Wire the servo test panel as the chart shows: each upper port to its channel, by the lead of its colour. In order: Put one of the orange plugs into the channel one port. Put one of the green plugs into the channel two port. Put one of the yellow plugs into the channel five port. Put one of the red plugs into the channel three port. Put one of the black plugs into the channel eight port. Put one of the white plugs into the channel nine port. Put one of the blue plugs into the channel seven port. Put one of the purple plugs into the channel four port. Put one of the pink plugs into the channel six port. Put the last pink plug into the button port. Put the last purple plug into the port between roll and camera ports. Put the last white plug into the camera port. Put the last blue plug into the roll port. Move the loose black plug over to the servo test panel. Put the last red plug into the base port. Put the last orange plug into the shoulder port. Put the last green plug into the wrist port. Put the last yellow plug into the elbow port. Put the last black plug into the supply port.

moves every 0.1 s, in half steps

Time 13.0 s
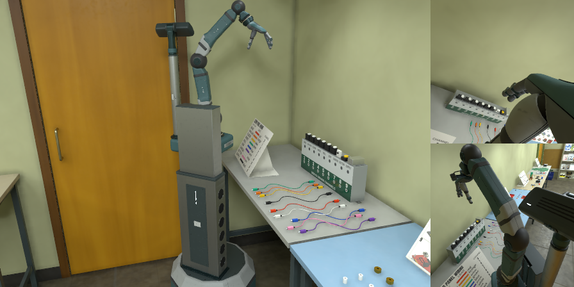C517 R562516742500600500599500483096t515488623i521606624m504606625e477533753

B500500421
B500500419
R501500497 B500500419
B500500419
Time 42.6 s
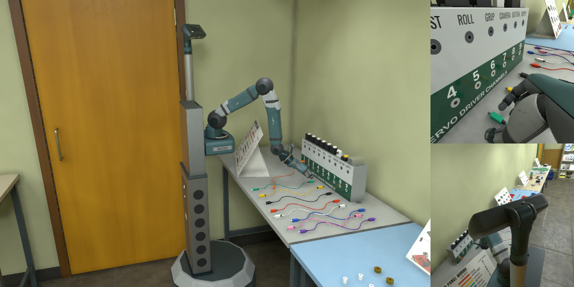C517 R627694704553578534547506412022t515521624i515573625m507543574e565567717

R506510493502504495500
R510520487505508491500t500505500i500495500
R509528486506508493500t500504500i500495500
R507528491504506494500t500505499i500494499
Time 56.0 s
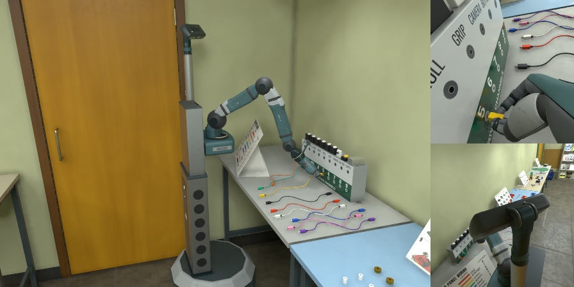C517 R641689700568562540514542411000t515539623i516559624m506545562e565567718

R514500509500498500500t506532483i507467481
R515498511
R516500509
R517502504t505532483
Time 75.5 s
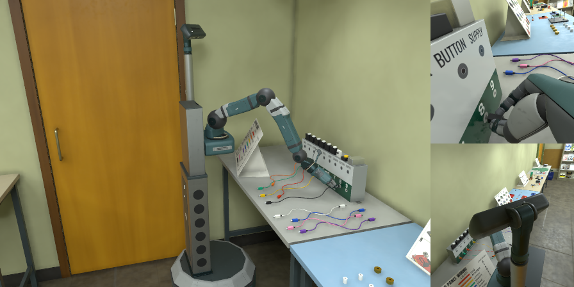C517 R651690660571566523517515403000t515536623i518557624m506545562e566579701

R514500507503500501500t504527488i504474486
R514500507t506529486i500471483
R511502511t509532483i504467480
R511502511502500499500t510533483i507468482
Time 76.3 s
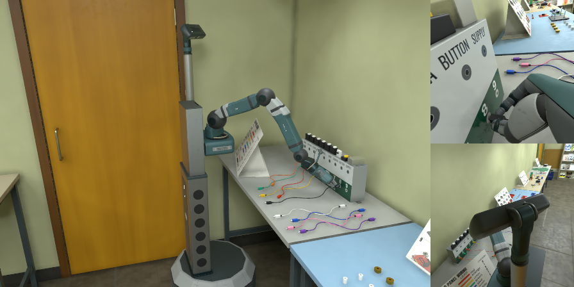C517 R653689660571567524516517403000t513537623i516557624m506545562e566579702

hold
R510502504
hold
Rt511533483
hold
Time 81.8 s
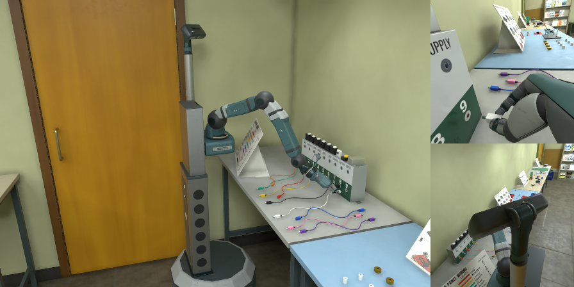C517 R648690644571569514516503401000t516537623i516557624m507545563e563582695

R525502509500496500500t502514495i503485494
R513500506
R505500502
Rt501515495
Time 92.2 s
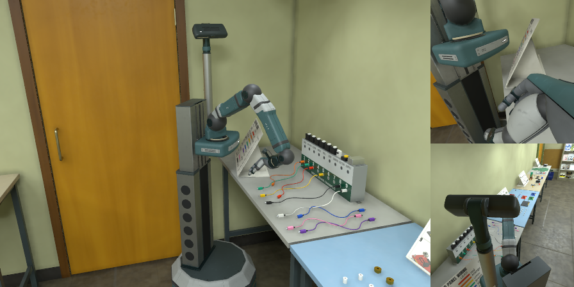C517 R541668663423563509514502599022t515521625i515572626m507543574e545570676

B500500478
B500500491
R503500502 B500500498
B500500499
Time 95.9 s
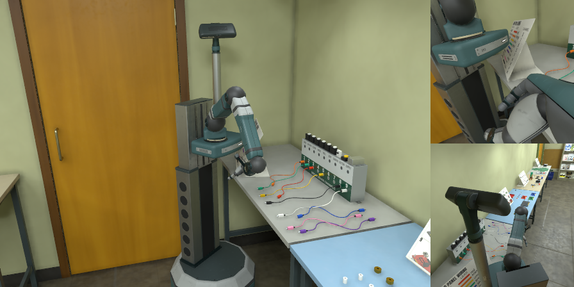C517 R518668650429563531542503591022t515521625i515572626m507543574e523570661

B500500498
B500500497
B500500497
B500500496
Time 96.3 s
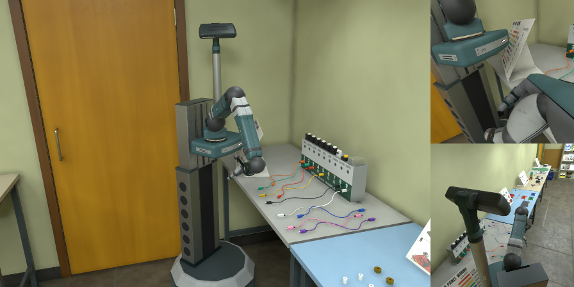C517 R517668650430563532543503590022t515521625i515572626m507543574e523570661

B500500495
B500500495
B500500495
B500500494
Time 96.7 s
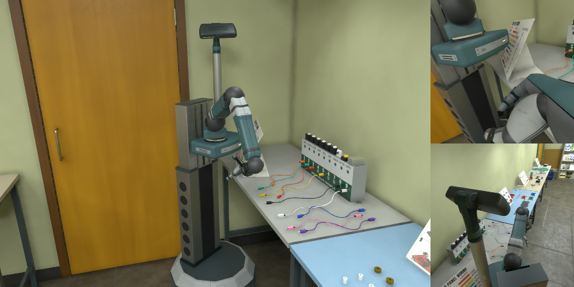C517 R516668650430563533545503589022t515521625i515572626m507543574e522570660

B500500493
B500500493
B500500493
B500500493
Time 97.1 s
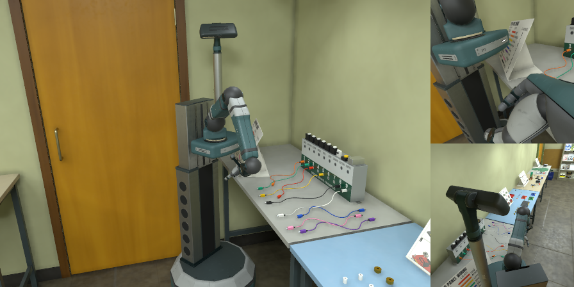C517 R514668649431563535546503588022t515521625i515572626m507543574e520570659

B500500492
B500500492
B500500492
B500500492
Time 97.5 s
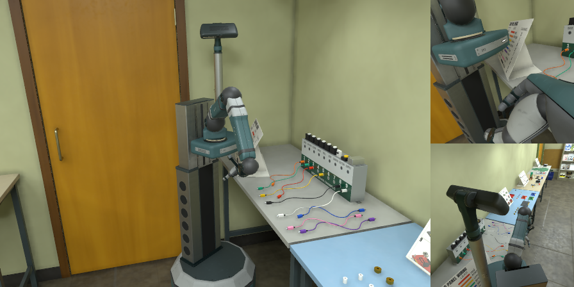C517 R511668648432563536549503587022t515521625i515572626m507543574e518570659

B500500491
B500500491
B500500491
B500500491
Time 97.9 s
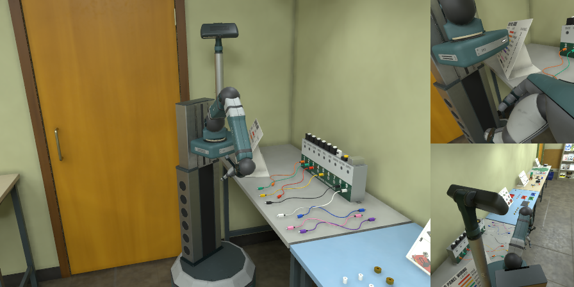C517 R509668648433563538551503586022t515521625i515572626m507543574e516570658

B500500491
B500500491
B500500491
B500500491
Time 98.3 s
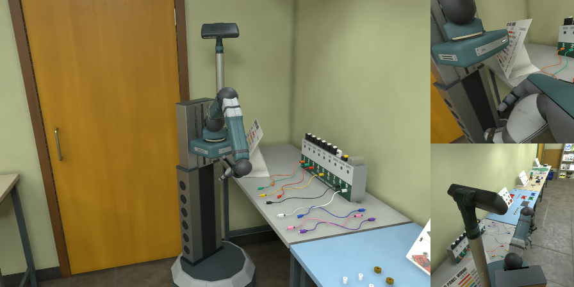C517 R507668647434563540553503585022t515521625i515572626m507543574e514570657

B500500492
B500500492
B500500492
B500500492
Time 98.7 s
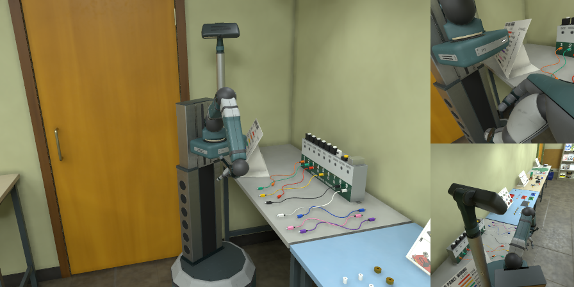C517 R504668646435563542555503583022t515521625i515572626m507543574e512570656

B500500493
B500500493
B500500493
B500500493
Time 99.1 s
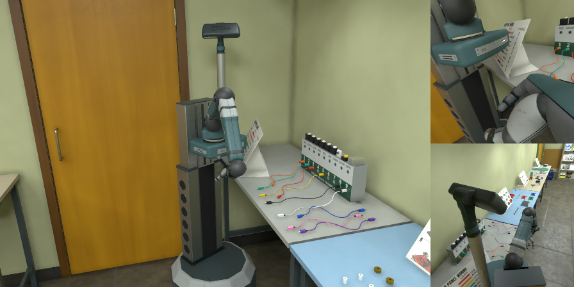C517 R502668646436563543557503582022t515521625i515572626m507543574e510570656

B500500494
B500500495
B500500496
B500500496
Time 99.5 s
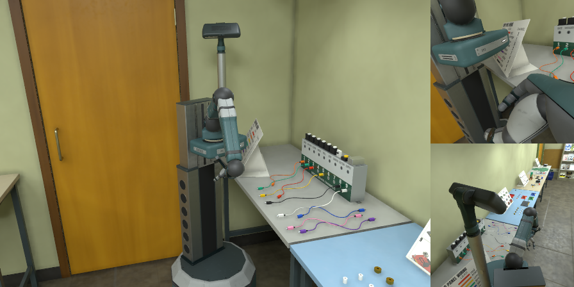C517 R501668646436563544558503581022t515521625i515572626m507543574e509570655

B500500496
B500500496
B500500497
hold
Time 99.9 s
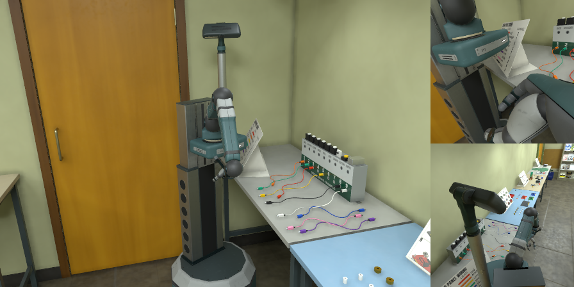C517 R500668646437563545559503580022t515521625i515572626m507543574e508570655

B500500499
hold
B500500498
B500500491
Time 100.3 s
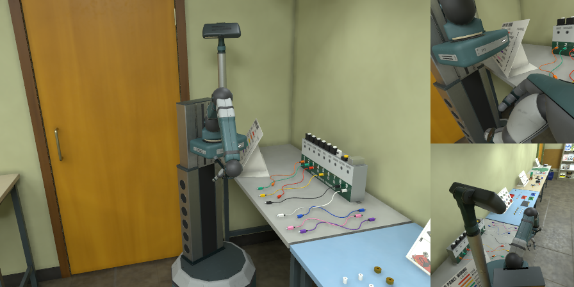C517 R500668646437563545560503580022t515521625i515572626m507543574e507570655

B500500477
B500500501
hold
hold
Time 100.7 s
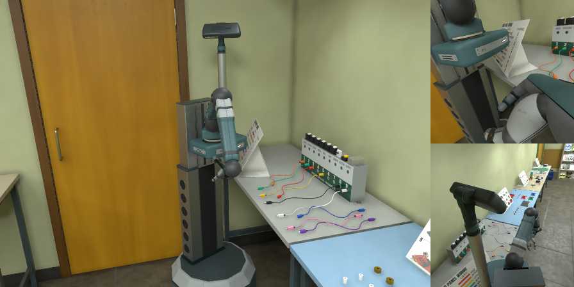C517 R499668646437563545560503580022t515521625i515572626m507543574e507570655

hold
hold
hold
hold
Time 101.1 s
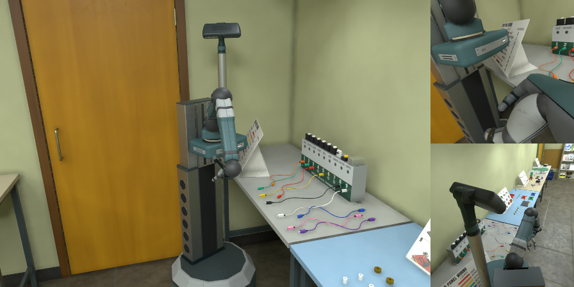C517 R499668646437563545560503580022t515521625i515572626m507543574e507570655

hold
hold
hold
hold
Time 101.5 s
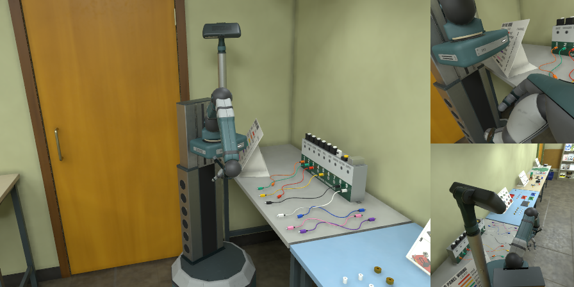C517 R499668646437563545560503580022t515521625i515572626m507543574e507570655

hold
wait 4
B500500502
B500500505
B500500508
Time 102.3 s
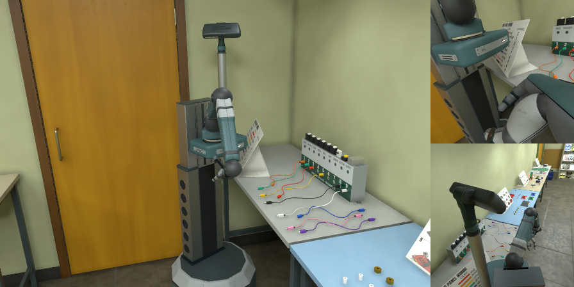C517 R500668646437563545560503580022t515521625i515572626m507543574e507570655

B500500509
B500500500
E511502
R496500500 E537505
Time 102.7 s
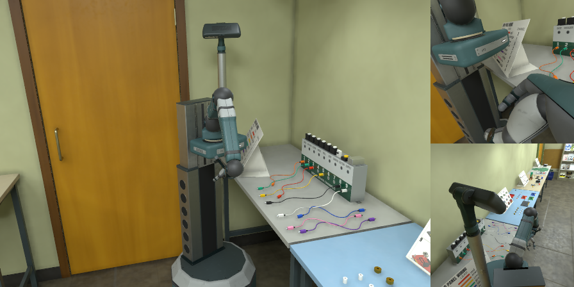C517 R500668646437563544559503581022t515521625i515572626m507543574e508570655

R498500500 E570509
E601512
E621515
E626515
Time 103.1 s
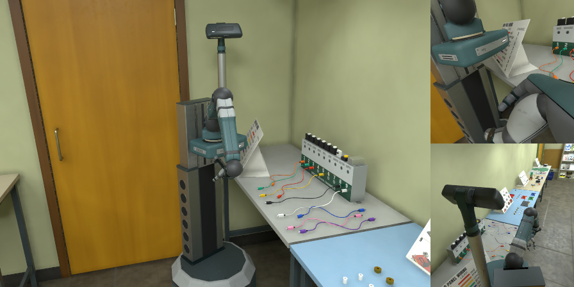C517 R500668646437563545559502581022t515521625i515572626m507543574e508570655

R502500501 E615514
E588511
E553506
hold
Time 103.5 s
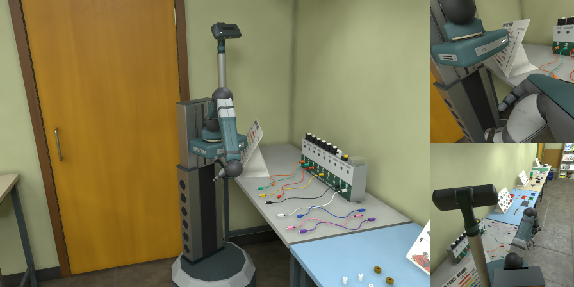C517 R500669646437563544559503581022t515521625i515572626m507543574e508570655

hold
hold
hold
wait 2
B500500498
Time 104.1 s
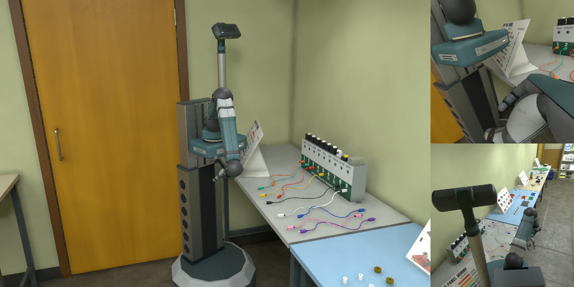C517 R500669646437563544559503581022t515521625i515572626m507543574e508570655

B497500490
B492500476
B487500461
R496498501 B483501448
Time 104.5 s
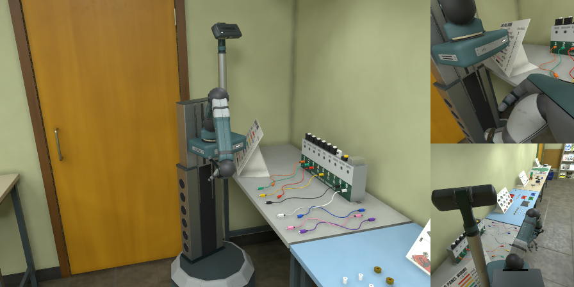C517 R492669647440563548564503577022t515521625i515572626m507543574e501570656

R497500500 B480501437
R497500500 B478501432
B477501430
B477501432
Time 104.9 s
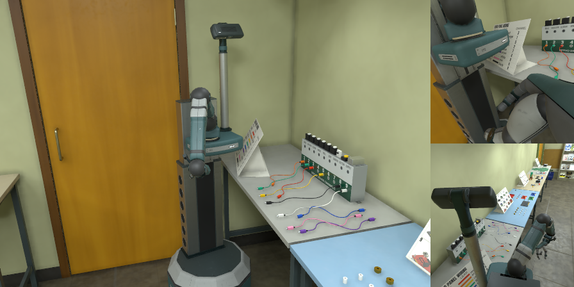C517 R469669656451563560578502562022t515521625i515572626m507543574e479570663

B479501437
B483501446
B487501459
B491500475
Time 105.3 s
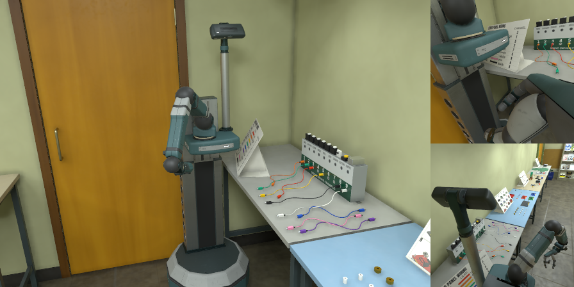C517 R451668666462564567588502548022t515521625i515572626m507543574e462570671

R503500499 B497500490
B504500499
R504500497 B512500502
B520500501
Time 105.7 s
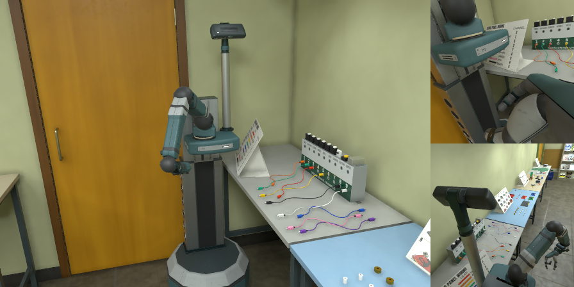C517 R450668665463563568588503547022t515521625i515572626m507543574e461570670

B529500501
B536500501
B543500501
B550500500
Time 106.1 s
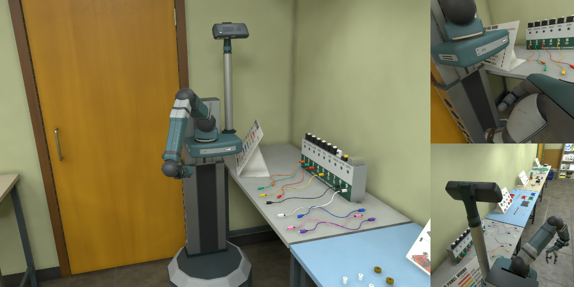C517 R454668650462563568588503547022t515521625i515572626m507543574e465570656

B556500500
B561500501
B564500501
B567500500
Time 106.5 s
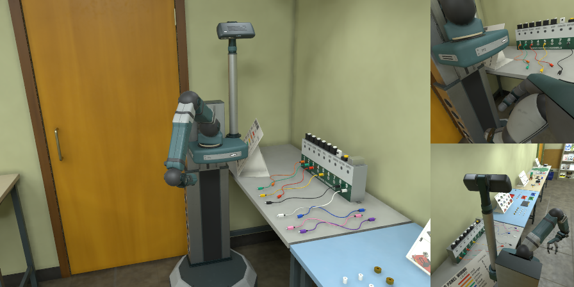C517 R460668625462563567588503547022t515521625i515572626m507543574e471570630

B569500500
B570500500
B570500501
B569500501
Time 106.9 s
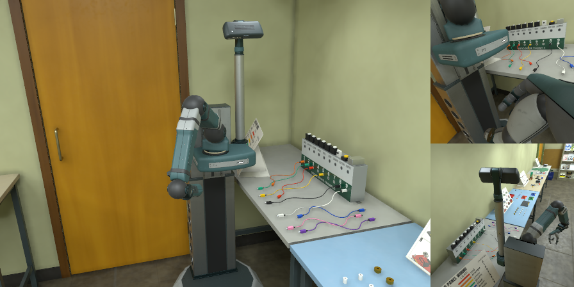C517 R468668595462563568588503547022t515521625i515572626m507543574e479570600

B566500500
B562500500
B559500500
B554500500
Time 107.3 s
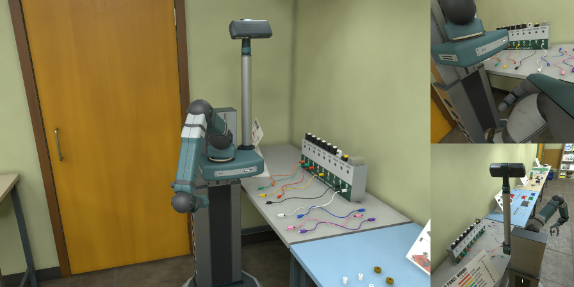C517 R475668568462563567588503547022t515521625i515572626m507543574e486570574

B547500500
B540500501
B533500501
B526500500
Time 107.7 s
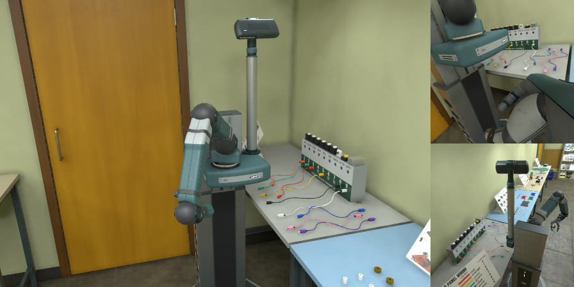C517 R480668550462563567588503547022t515521625i515572626m507543574e491570556

B517500500
B508500500
B502500502
B500500506
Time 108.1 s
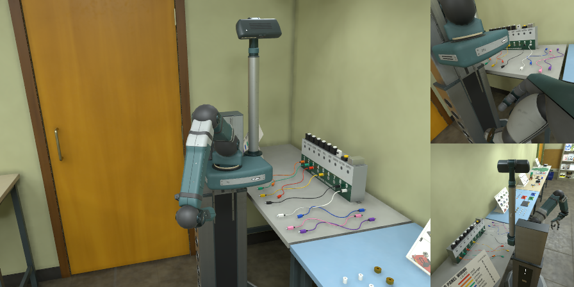C517 R481668546462563567588503547022t515521625i515572626m507543574e492570551

B500500513
B500500520
B500500527
R502500501 B500500533
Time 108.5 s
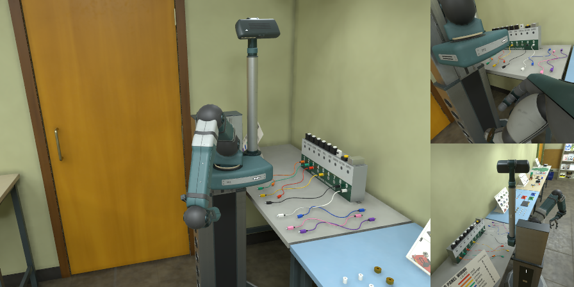C517 R486668545458563565585503552022t515521625i515572626m507543574e497570550

B500500540
B500500546
R501500498500500500500 B500500551
B500500555
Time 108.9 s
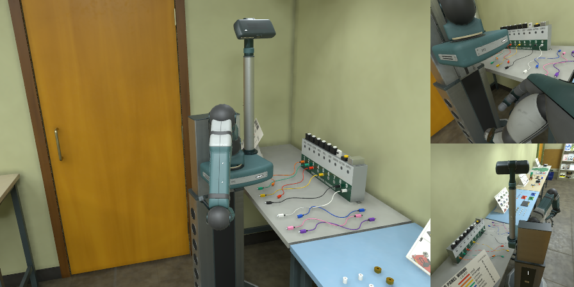C517 R499668542450563559577503564022t515521625i515572626m507543574e508570550

B500500561
R502500501 B500500565
B500501570
B500501573
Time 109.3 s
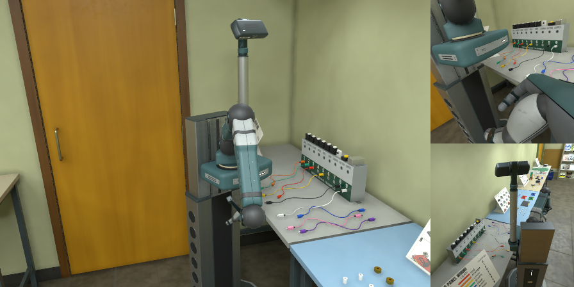C517 R517669543439563548563503577022t515521625i515572626m507543574e525570552

B500501577
B500501579
B500501581
B500501582
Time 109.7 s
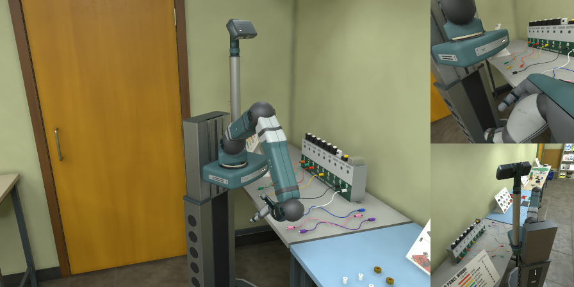C517 R539669548429563532543503590022t515521625i515572626m507543574e544570558

B500501583
B500501584
B500501584
B499501583
